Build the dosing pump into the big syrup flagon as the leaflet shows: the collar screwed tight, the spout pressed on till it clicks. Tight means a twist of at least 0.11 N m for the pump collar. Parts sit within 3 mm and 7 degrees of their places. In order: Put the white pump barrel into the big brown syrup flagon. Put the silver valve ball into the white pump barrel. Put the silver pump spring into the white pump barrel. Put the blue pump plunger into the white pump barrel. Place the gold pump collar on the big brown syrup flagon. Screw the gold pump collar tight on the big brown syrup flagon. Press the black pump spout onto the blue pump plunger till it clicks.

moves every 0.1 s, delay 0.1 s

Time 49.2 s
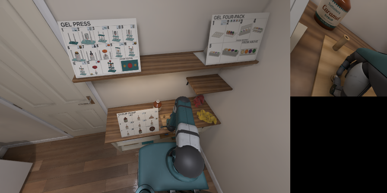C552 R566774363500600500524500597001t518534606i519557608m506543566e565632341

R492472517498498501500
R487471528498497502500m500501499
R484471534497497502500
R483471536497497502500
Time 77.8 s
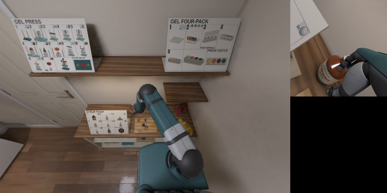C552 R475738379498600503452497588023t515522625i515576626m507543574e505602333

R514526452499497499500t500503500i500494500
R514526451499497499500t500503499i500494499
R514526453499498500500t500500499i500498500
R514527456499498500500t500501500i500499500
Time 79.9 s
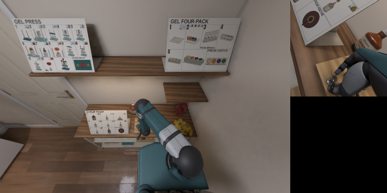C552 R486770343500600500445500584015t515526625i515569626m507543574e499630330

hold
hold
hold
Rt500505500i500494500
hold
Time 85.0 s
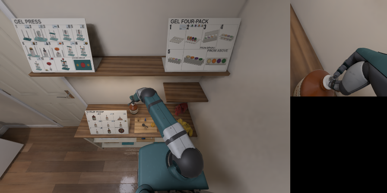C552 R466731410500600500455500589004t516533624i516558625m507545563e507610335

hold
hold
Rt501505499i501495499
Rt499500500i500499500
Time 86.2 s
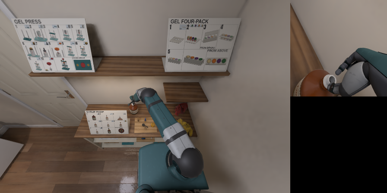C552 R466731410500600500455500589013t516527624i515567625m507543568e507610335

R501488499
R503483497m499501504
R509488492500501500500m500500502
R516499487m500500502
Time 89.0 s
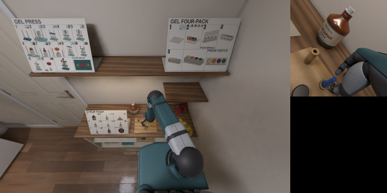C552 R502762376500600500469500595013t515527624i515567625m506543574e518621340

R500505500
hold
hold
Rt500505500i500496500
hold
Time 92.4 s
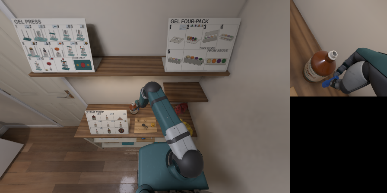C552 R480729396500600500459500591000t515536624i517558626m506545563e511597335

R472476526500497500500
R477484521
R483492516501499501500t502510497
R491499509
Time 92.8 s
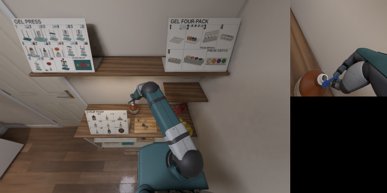C552 R468718408500600499456501590000t515536624i517558626m506545563e508598334

R497503503
R499504500
R500504499
hold
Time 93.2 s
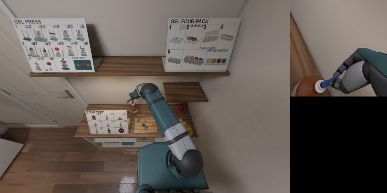C552 R466719410500600500455500589000t515536624i517558626m506545563e508600334

hold
hold
R500501501
R499502502
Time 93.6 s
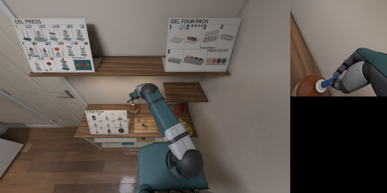C552 R466720410500600500455500589000t515536624i517558626m506545563e508600334

R499503502
R499503501
R499503500
R500504500
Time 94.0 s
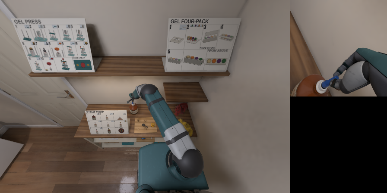C552 R465721410500600500455500589000t515536624i517558626m506545563e508601334

R500505500
R500505499
R500505499
R500505500
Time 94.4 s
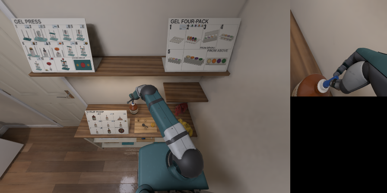C552 R465723410500600500455500589000t515536624i517558626m506545563e507603335

R500504500
R500504500t503510497
R500503500
hold
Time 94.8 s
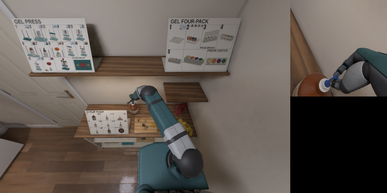C552 R465725410500600500455500589000t516536624i517558626m506545563e507605335

hold
hold
hold
hold
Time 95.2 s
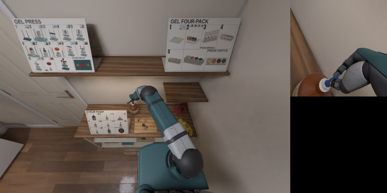C552 R465725410500600500455500589000t517536624i517558626m506545563e507605335

hold
Rt500505499i500495499
Rt500499500i500501500
Rt500497500i500502500
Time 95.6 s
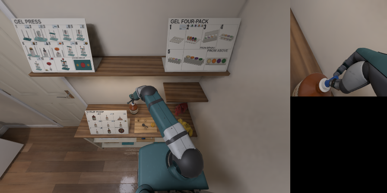C552 R465725410500600500455500589001t516535625i516558626m506545563e507605335

Rt500496500i500504500
Rt500489499i499511499m500499503
Rt499490500m500500504
Rt499493500m500499508
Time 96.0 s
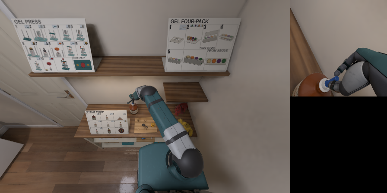C552 R465725410500600500455500589014t516527624i516567625m506544565e507605335

Ri499502500m500499507
Rm500499507
Rm500500502
Rm500500502
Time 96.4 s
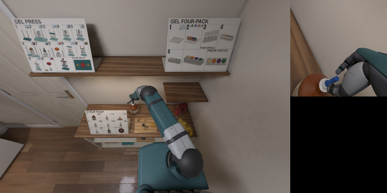C552 R465725410500600500455500589017t515524624i515569625m506543573e507605335

hold
Rm500500502
hold
Rt500499500i500501500
R501497500t500493500i500507500
R501493500
R501486500i500506500
R501478499
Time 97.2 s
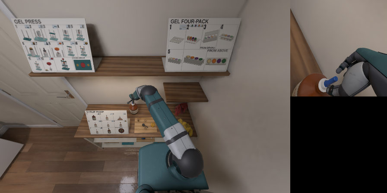C552 R466723410500600500455500589025t515519624i515575625m506543574e508602334

R505479496
R511488492499501500500
R520499486499503500500
R527508479499504501500
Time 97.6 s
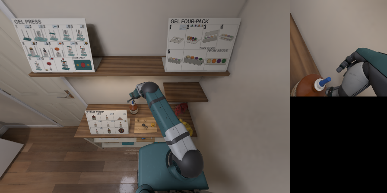C552 R469716407500600500457500590028t515517624i515577625m506543574e510594333

R531515475500504501500
R532521472500504500500
R533524470499504500500
R534525470499504500500
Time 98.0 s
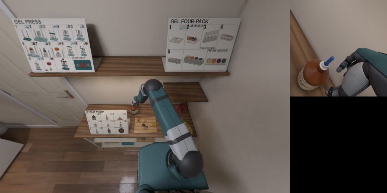C552 R482723396499600500462500593028t515517624i515577625m506543574e513592335

R535525470500504500500
R536525471500504499500
R535525471499504499500
R534525471500505500500
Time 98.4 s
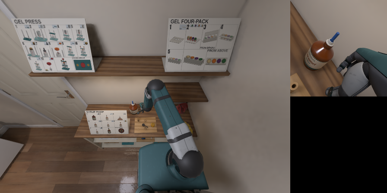C552 R497734383499600500468500595028t515517624i515577625m506543574e518597338

R533526471500505500500
R533527473500505499500
R533527473500505499500
R532528471500505499500
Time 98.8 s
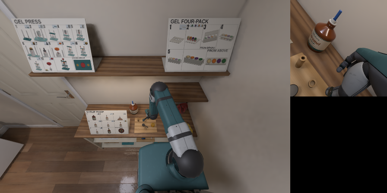C552 R511745371499600500475500597028t515517624i515577625m506543574e524606341

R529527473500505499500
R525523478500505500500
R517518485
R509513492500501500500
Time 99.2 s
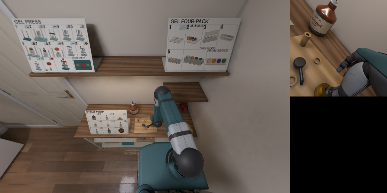C552 R522756360500600500482500598028t515517624i515577625m506543574e530617343

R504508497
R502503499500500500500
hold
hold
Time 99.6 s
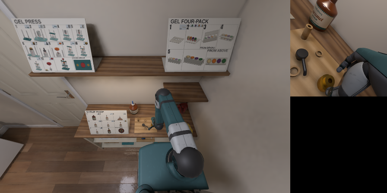C552 R524759359500600500483500599028t515517624i515577625m506543574e531619343

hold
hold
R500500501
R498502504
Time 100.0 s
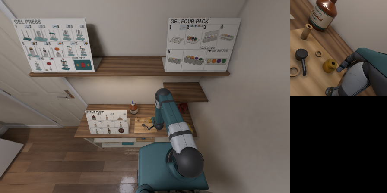C552 R524759359500600500483500599028t515517624i515577625m506543574e531619344

R496503509
R493506517500499500500
R491509523
R491509522500499500500
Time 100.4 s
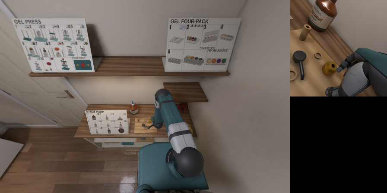C552 R522761365500600500482500598028t515517624i515577625m506543574e529621343

R492507519500499500500
R494508512
R497510505
R500511502
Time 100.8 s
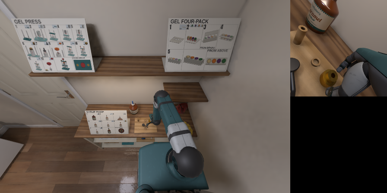C552 R519765371500600500481500598028t515517624i515577625m506543574e528625343

R500509501
R500506500
hold
hold
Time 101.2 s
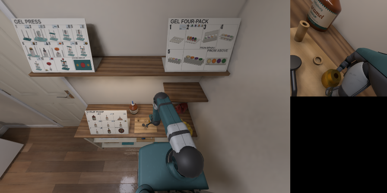C552 R519768372500600500481500598028t515517624i515577625m506543574e528627343

hold
R499500502
R498500503500499500500
R498500502
hold
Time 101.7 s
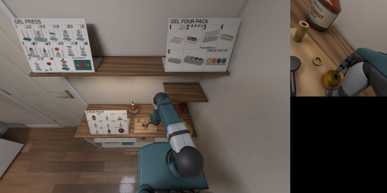C552 R518768372500600500480500598028t515517624i515577625m506543574e528627343

R500500500
hold
Rt500506500i500495500
hold
Ri500495500
Rt500504500i500495500
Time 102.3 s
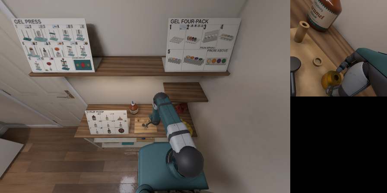C552 R518768373500600500480500598021t515522624i515573625m506543574e528627343

Rt500504500i500495500
Rt500504500i500495500
Rt500504500i500495500
Rt500503499
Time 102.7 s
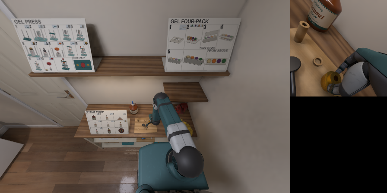C552 R518768373500600500480500598016t516525625i515569626m506543574e528627343

Rt500509498i501491498m500500497
Rt501514496i502485496
Rt501515496i502485495m500500497
Rt501517496i502484495m500500497
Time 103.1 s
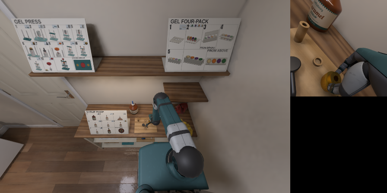C552 R518768373500600500480500598014t516526624i515567625m507543572e528627342

Rm500500497
Rm500500497
R500500500m500500497
R500499500
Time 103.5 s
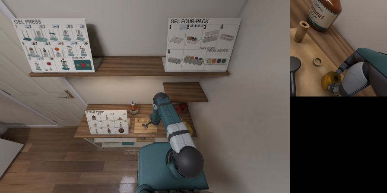C552 R518768373500600500480500598014t516526624i515567625m507543568e528627342

R500496500m500500497
R500490500
R499482501m500500497
R496474503500499500500
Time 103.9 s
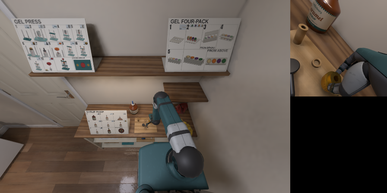C552 R518765373500600500480500598014t516526624i515567625m507543565e528625343

R487468511500497500500
R478465518500496500500m500501499
R472463521500495500500
R469462522500494500500
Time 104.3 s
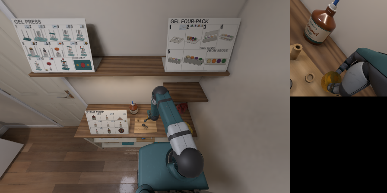C552 R510749379500600501475499597014t516526624i515567625m507544563e524609341

R468463523499494500500
R467464524499495500500
R467465523500495500500
R467467521500495500500
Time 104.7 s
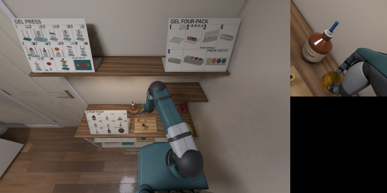C552 R496734389500600500467500594014t516526624i515567625m507544563e518597337

R466467521500496500500
R466467522500496501500
R466467523500496500500
R466469524500496500500
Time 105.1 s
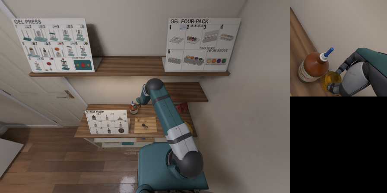C552 R481719399500600500461500592014t516526624i515567625m507544563e513590334

R466475522500496500500
R469483520500496501500
R475492516
R482498513501498501500
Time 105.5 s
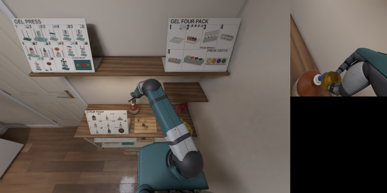C552 R469712407500600500456500590014t516526624i515567625m507544563e510590332

R491503507
R497505503
R499505501
R500504501500500500500
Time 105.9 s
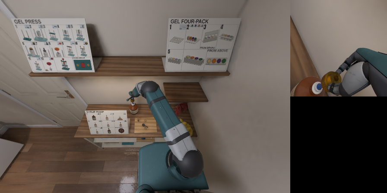C552 R466713410500600500455500590014t516526624i515567625m507544563e508594333

hold
hold
hold
R500500500499501501500
R499502500499502501500
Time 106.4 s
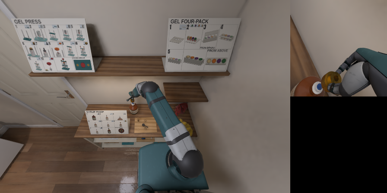C552 R466714410500600500456500590014t516526624i515567625m507544563e508596333

R500509500498503502500
R501515500498504502500
R501519500
R501518499
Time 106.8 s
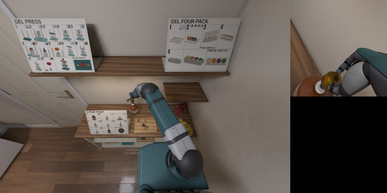C552 R466720410497600497460501592014t516526624i515567625m507544563e508600334

R502515499
R502513500
R501515500
R500517500
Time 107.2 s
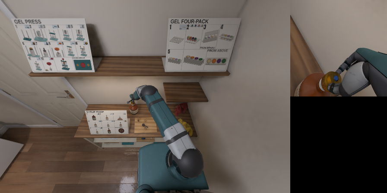C552 R466725410497600498460501592014t516526624i515567625m507544563e508604335

R499515500
R499510500
Rt500516496
R500501499
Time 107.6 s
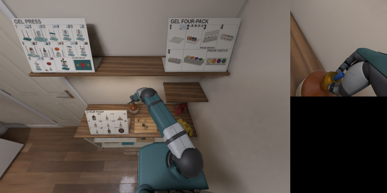C552 R466731410497600497460501592014t515526624i515567625m507544563e507610335

hold
hold
Rt501509498i501492498m500500501
Rt500496500i500504500m500500502
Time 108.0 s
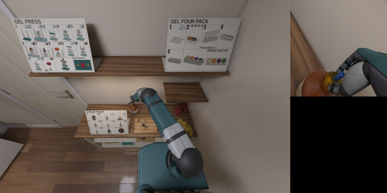C552 R466731410497600498460501592014t514526624i515567625m507544563e507610335

Rt499495500i502505500m500500503
Rt493497500i508502500m500500503
Rt486502500i513497500m500500503
Rt483507500i515493500
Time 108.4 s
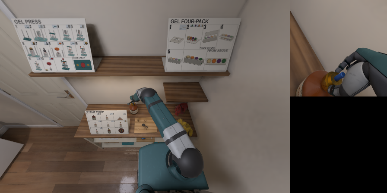C552 R466731410497600498460501592019t508523625i522570625m507544567e507610336

Rt488509500i511492500m500500502
Rt499511500i503490499
Rt509515499i495486497
Rt513517498i491484495m500500501
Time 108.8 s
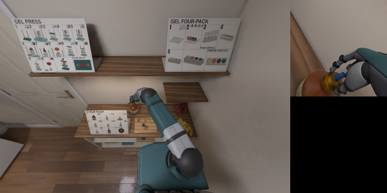C552 R466731409497600498460501592004t499533625i531560625m507544569e507610336

Rt515511499i493488496
Ri493489496
Rt514511498
Rt514512497i493488495
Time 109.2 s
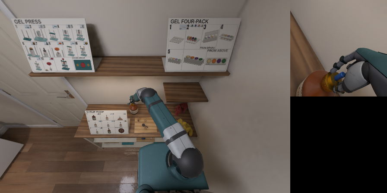C552 R466731410497600498460501592007t502531625i528561625m507544569e507610335

Rt514514496i493488495m500500501
Rt514515495i492487494
Rt513516494i493486494
Rt511518494i494485494
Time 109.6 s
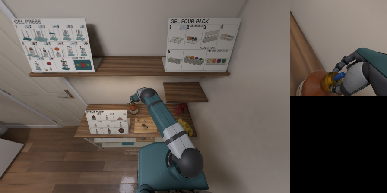C552 R466731409497600498460501592013t512527625i520565626m507544570e507610335

Ri497484495
Rt500499500i497502500
Rt498496500i499504500
Rt497495500i500505500
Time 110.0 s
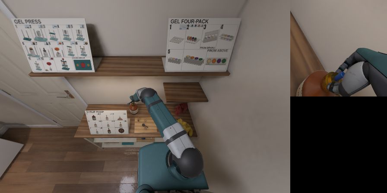C552 R466731409497600498460501592016t516525625i514569625m507544570e507610335

Rt493497499i505503499
Rt488501500i512499500
Rt484506500i516494500
Rt485508500i514492500
